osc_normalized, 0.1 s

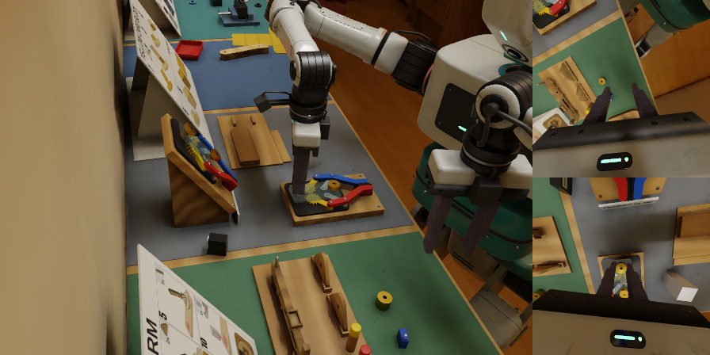R 365 -229 65, 0 0 -100, -60 -80 0, 24. L 334 97 158, 0 0 -100, -78 62 0, 50. Base. Camera 883 331 700, -47 -61 -64, -81 58 5

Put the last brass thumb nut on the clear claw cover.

[0.000, 0.000, -0.005, 0.000, 0.000, 0.000, 1.00, 0.000, 0.000, 0.000, 0.000, 0.000, 0.000, 0.23, 0.000, 0.000, 0.000]
